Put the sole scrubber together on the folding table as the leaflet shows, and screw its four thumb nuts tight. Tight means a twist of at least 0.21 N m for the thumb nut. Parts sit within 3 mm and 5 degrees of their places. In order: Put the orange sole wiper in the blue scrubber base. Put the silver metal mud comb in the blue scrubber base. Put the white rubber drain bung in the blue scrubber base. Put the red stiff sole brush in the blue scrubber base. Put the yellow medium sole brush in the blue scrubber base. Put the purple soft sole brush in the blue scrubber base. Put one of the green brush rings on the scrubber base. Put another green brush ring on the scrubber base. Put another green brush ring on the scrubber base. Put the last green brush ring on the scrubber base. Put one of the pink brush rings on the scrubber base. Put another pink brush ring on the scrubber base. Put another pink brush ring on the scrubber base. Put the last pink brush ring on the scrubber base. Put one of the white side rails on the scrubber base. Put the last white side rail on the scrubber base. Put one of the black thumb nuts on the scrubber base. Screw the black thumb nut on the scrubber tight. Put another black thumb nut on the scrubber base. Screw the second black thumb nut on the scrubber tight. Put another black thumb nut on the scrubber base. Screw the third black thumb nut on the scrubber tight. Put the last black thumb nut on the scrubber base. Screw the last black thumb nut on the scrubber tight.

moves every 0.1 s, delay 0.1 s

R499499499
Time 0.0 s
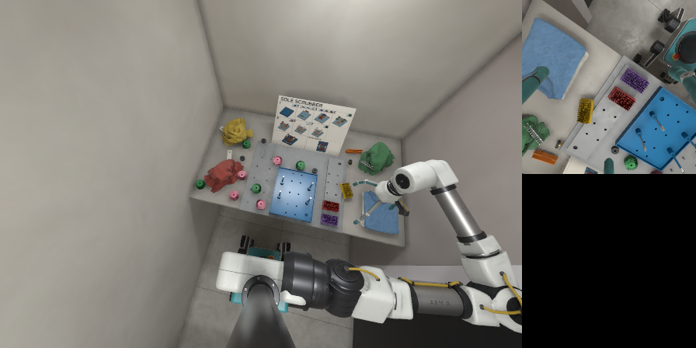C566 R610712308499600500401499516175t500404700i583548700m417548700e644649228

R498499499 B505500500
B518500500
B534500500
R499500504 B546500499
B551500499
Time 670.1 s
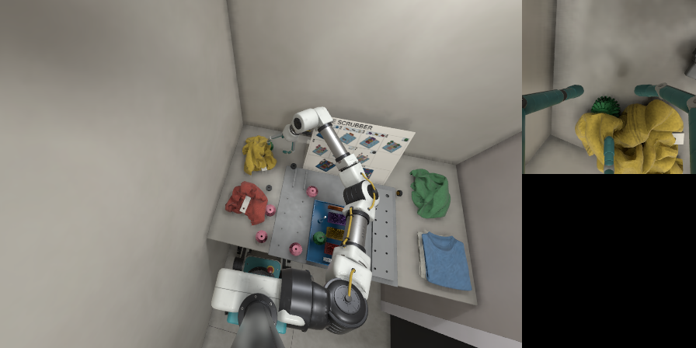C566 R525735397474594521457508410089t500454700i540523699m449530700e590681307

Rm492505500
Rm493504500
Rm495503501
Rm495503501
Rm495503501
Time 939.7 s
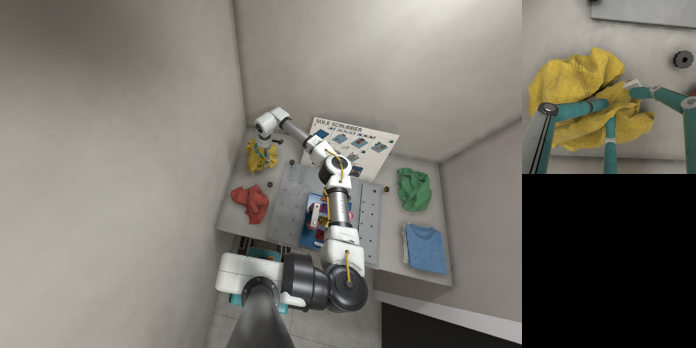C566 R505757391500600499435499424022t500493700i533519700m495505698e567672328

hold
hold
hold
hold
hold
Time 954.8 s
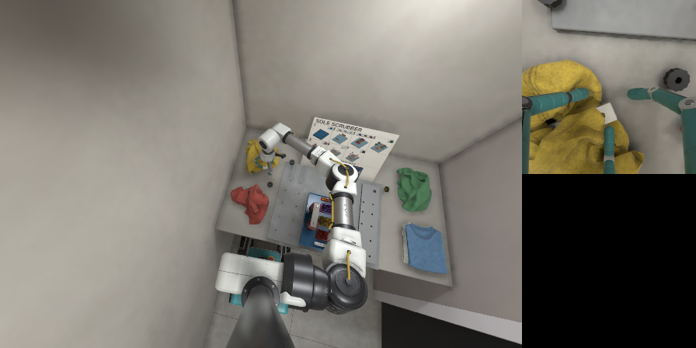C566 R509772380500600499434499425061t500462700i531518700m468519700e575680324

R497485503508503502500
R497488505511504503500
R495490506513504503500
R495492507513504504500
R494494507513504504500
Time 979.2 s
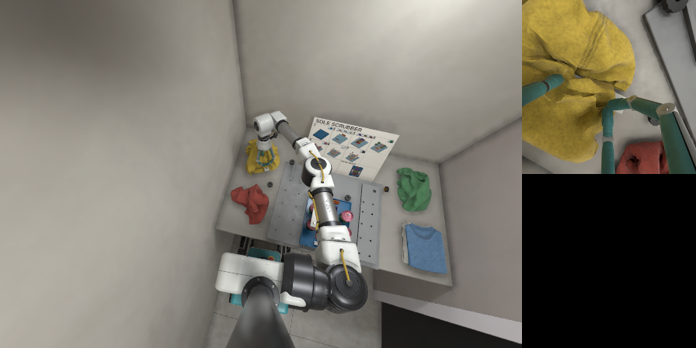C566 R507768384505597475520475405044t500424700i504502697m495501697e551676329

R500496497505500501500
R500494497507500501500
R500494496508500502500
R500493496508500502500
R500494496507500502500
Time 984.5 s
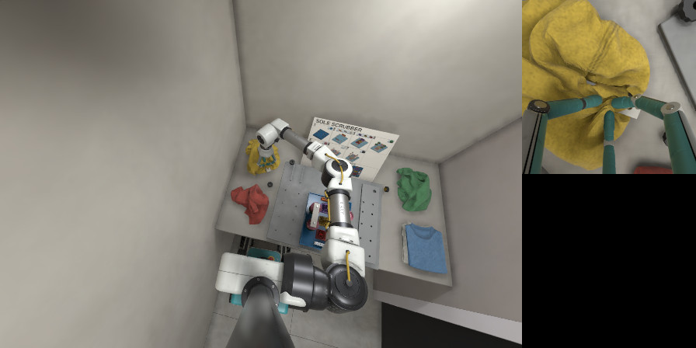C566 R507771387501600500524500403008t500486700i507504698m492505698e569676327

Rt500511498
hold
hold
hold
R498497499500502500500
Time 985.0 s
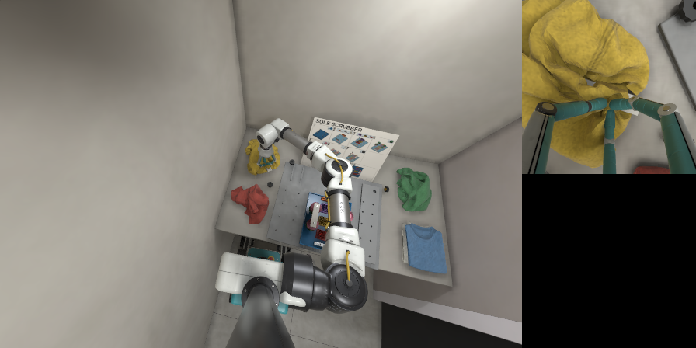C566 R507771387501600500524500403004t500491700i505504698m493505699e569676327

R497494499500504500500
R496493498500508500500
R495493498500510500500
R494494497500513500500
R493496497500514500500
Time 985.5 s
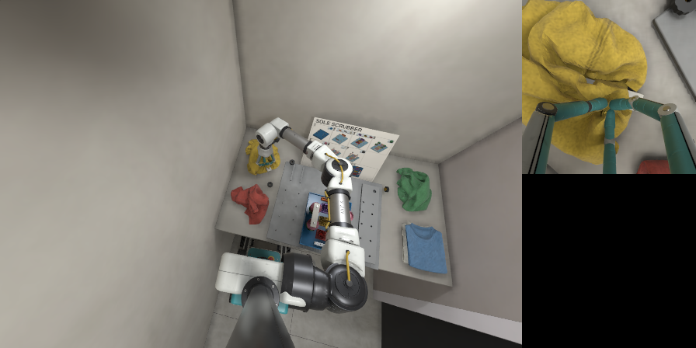C566 R506769386500600500514500401004t500491700i505504698m493505699e569675327

R492497497500515500500
R491498497500516500500
R491499498500516500500
R492499498500516499500
R492499498500516499500
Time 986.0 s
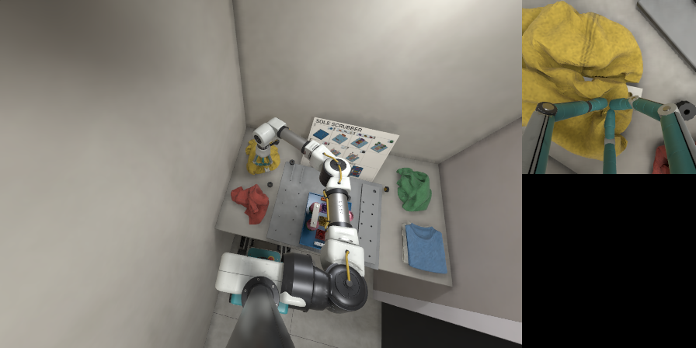C566 R503768385500600499492499400004t500491700i506504698m493505699e567675328

R492498498500515500500
R492498498501514500500
R493499498501512500500
R495499498500508500500
hold
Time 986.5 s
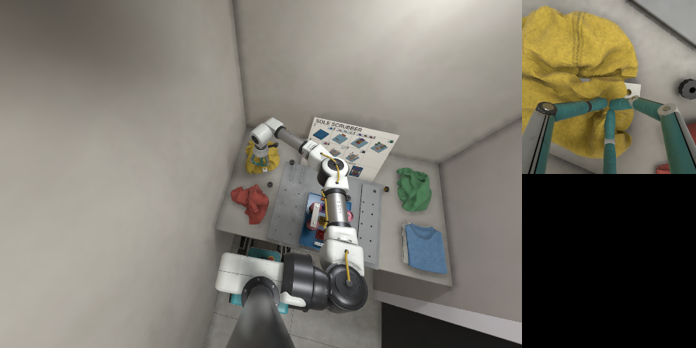C566 R501768385500600500475500403004t500491700i506504698m493505699e566675328

R499499499500502500500
hold
hold
hold
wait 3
R497498500500497500500
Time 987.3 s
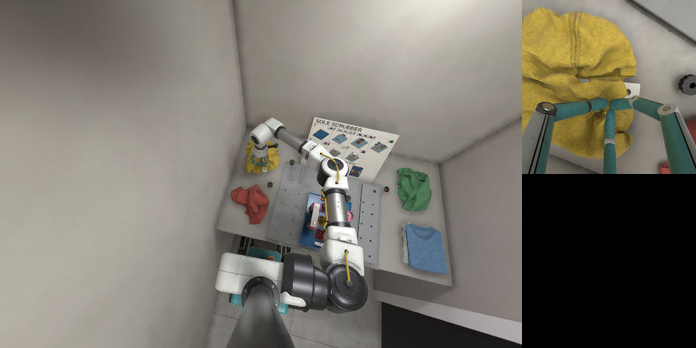C566 R501768385500600500472500404004t500491700i506504698m493505699e565675328

R494497502500495501500
R491495503501491502500
R489494504501489503500
R487493505501487503500
R485492506501485504500
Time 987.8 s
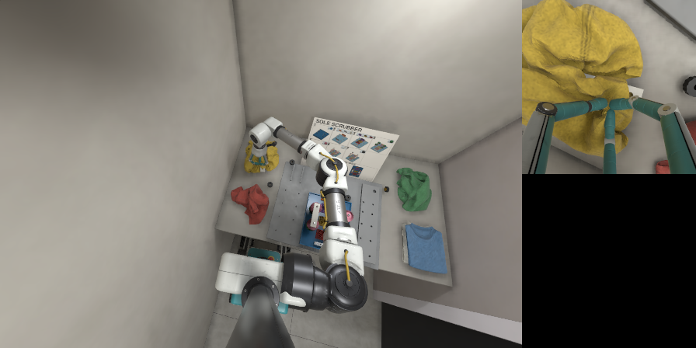C566 R498767386498600500484500401004t500491700i506504698m493505699e564675328

R484493507501484504500
R485494508502483504500
R486496509502483504500
R487498511503483505500
R487499511503484505500
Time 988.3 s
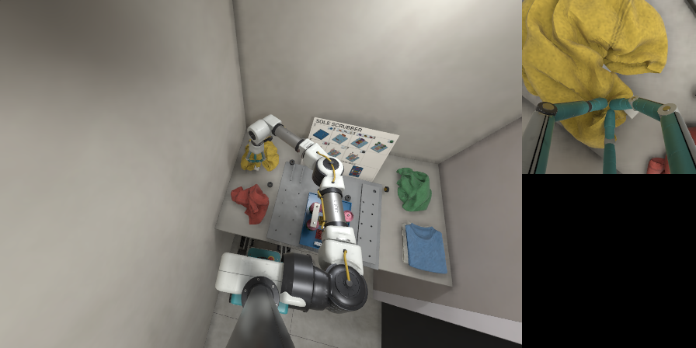C566 R492765390492600501507502400004t500491700i505504698m493505699e560675329

R488500511503484505500
R489500511503485504500
R490500510503486504500
R492500508503488503500
R493500507502490503500
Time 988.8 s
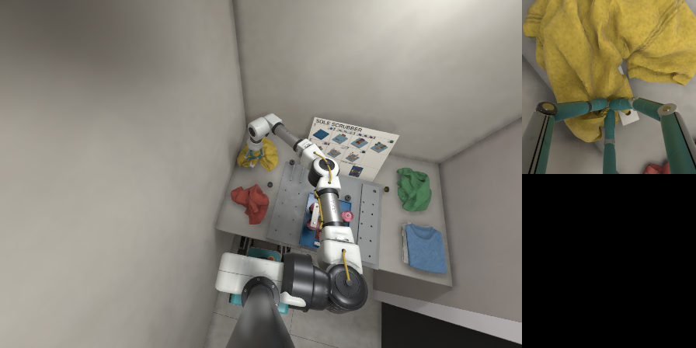C566 R487766395485599502527506404003t500491700i505504698m493505699e557677329

R494500505502493502500
R496499504501495501500
R497499502501497501500
hold
hold
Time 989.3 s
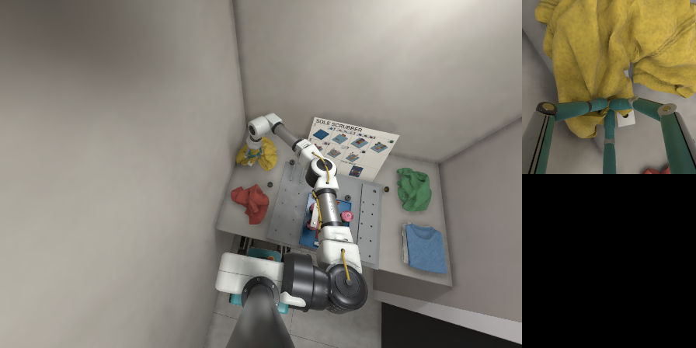C566 R486766397483599502534508406003t500491700i505504698m493505699e555677328

hold
hold
R500498499501498501500
R501498499501497504500
R502499499501495507500
R503499499502494509500
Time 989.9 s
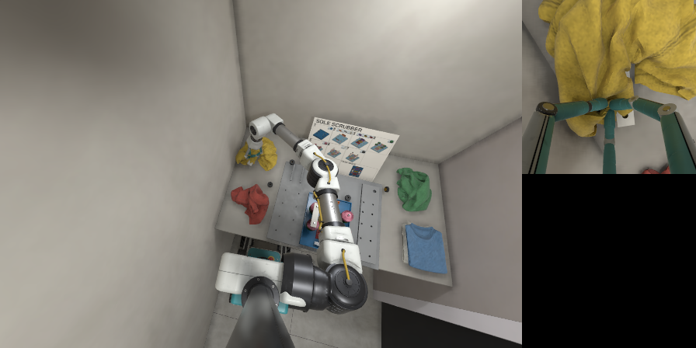C566 R486766397481598503536510407003t500491700i505504698m493505699e557678328

R502500499502492512500
R503500499503492513500
R503500498503491514500
R504500498503491515500
R504501499503491515500
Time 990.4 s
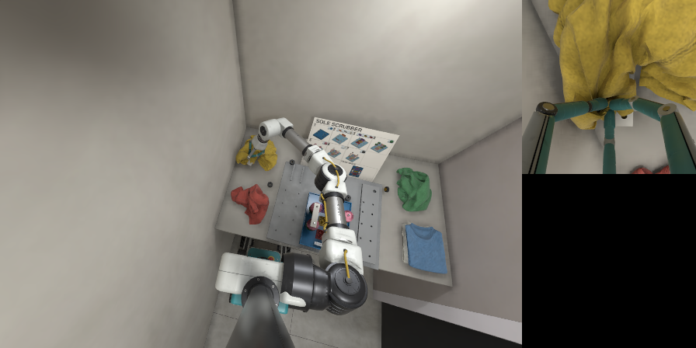C566 R486766397463593503544521413003t500491700i505504698m493505699e567684325

R504501499503491515500
R503501500503491514500
R503501500503490514500
R503500500503490515500
R503500499503491515500
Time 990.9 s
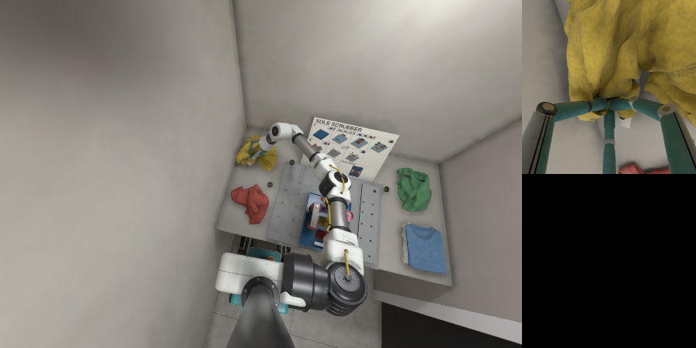C566 R486766398444583500550533420003t500491700i505504698m493505699e572692320

R503500499503492514500
R502500499503493512500
R501500499502493510500
R501500499502494508500
R500500499502496506500
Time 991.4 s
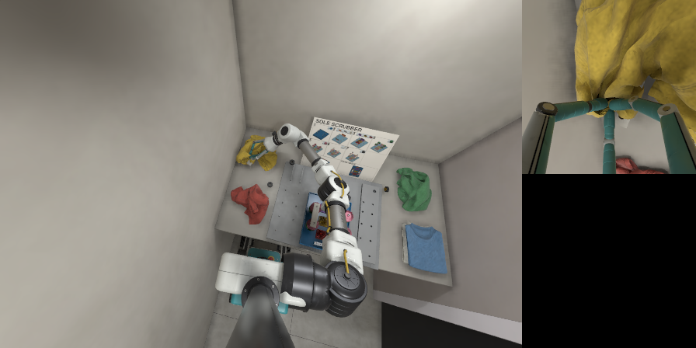C566 R486765397432573496551544426003t500491700i505504698m493505699e571697318

R500500499501497505500
hold
R499499499
hold
hold
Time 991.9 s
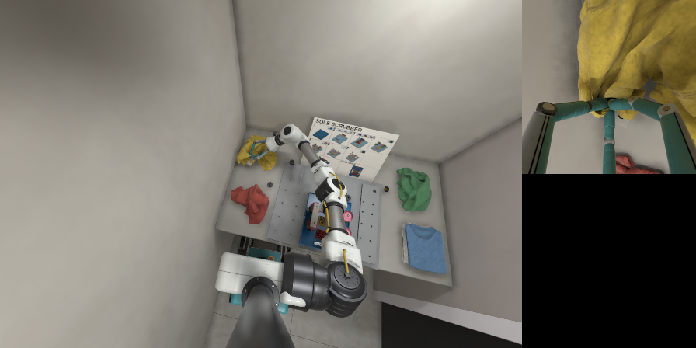C566 R486766397428570495551547428003t500491700i505504698m493505699e570698318

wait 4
R499501499
R499504499
R499507499
R499509499
R499510499
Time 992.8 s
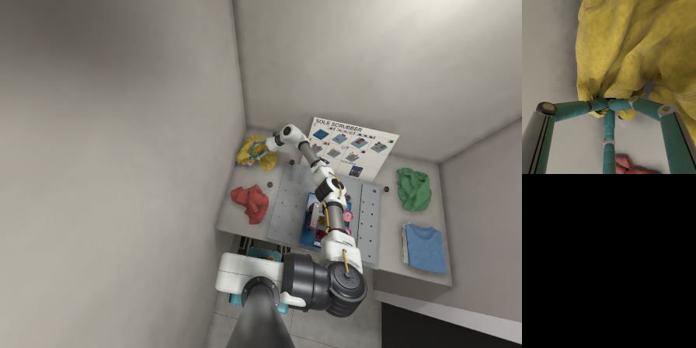C566 R486767397428570495551547428003t500491700i505504698m493505699e569699318

R499509499
R498508498
R499506498
R499505498
R500503499
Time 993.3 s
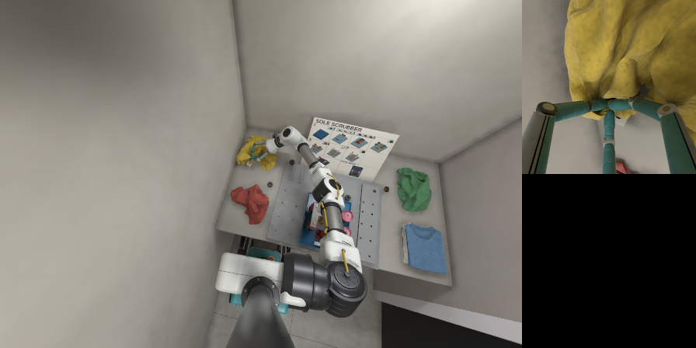C566 R485771397428570495551547428003t500491700i505504698m492505699e567700317

hold
hold
hold
Ri510505501
hold
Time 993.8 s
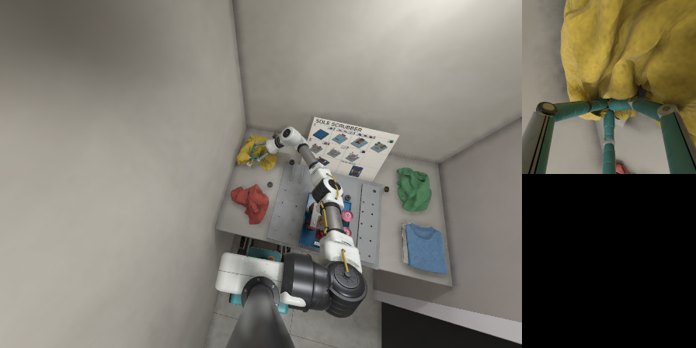C566 R486772397428570495551547428003t500491700i505504698m492505699e566700317

hold
R499500499i512505502
hold
hold
hold
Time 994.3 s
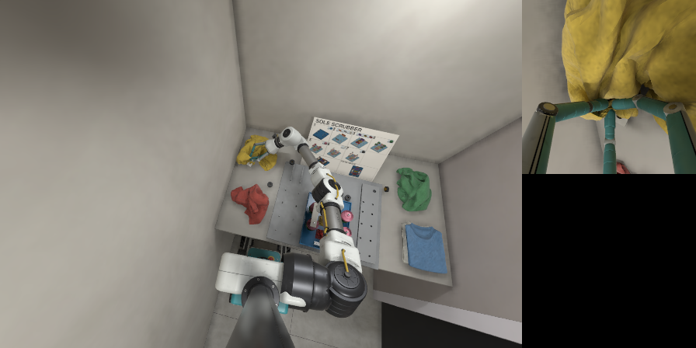C566 R486771398428570495551547428005t500493700i509507696m493506699e566700318

hold
hold
Ri513506503
hold
Ri514507503
hold
Ri514507503
hold
Ri514507504
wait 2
R499501499
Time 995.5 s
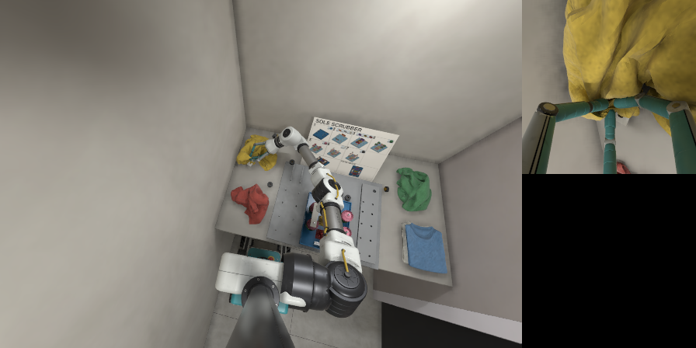C566 R485771398428570495551547428007t500493700i512507696m493506699e566700318

R498499498
R496498498
R495496497i514508503
R494496497
R494495497i513507503
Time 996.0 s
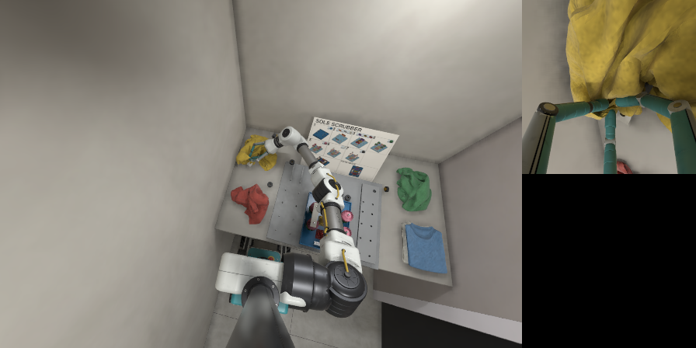C566 R484770397429570495551547428010t500494699i516510697m494506699e567700318

R494495497i514507503
R493494497i514507502
R494494497i513507502
R495495497i513507502
Ri513507502
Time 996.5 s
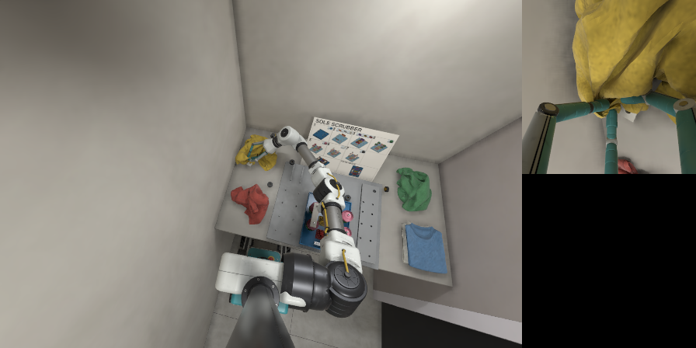C566 R483768396429570495551547428014t500494699i522513698m495508698e568700317

Ri513507502
Ri513507502
Rm504493498
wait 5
Ri514508502
hold
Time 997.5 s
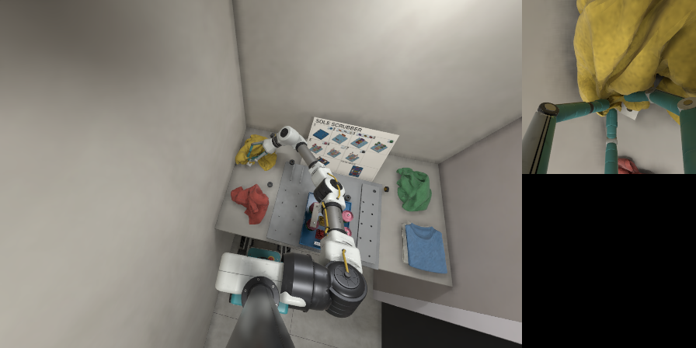C566 R482768396429570495551547428017t500494699i526515698m496507698e568700317

Ri514508502
Ri514508502
hold
Ri514508502
hold
hold
R499500499
Ri514508502
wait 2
R498499499
R497497499
R495496498i514508502
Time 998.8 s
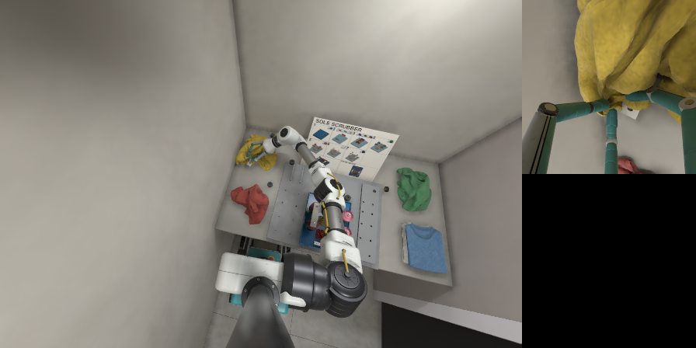C566 R482768396429570495551547428018t500494699i528517698m496507698e568700318

R494495498i514508502
R493494497i514508501
R492493497i515508501
R492493496i515508501
R493493496i515508501
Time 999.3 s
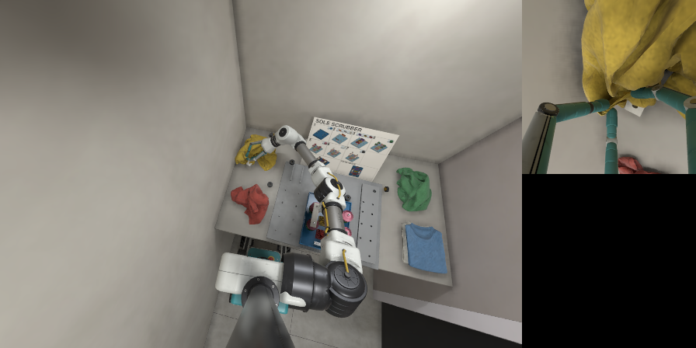C566 R480766396429570495551547428024t500494699i536521699m496507698e568699318

R493493497i514508501
R494494497i514509500
R495496498i514509500
R497498499i514509499
Ri513508500
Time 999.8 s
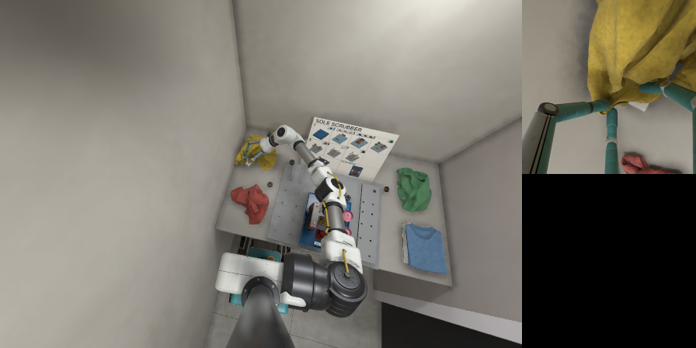C566 R478763395429570495551547428033t500494699i548528700m496507698e569699318

hold
hold
Ri512507500
hold
hold
hold
Ri512507499
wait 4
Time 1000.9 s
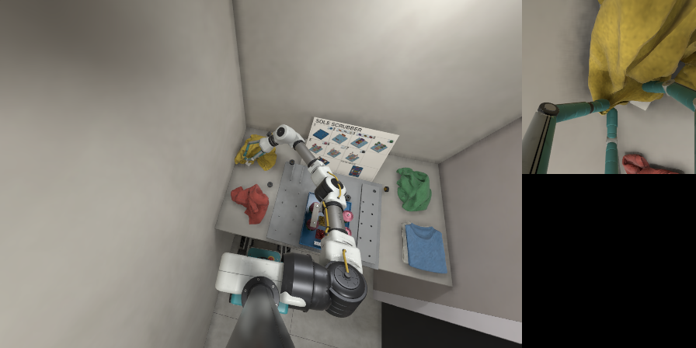C566 R478763395429570495551547428035t500495699i550529700m496507698e569698318

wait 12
R500501498501499500500
R500501498502498501500
R500501497504496502500
R501501496504494502500
R501501495505493503500
R502501495506492503500
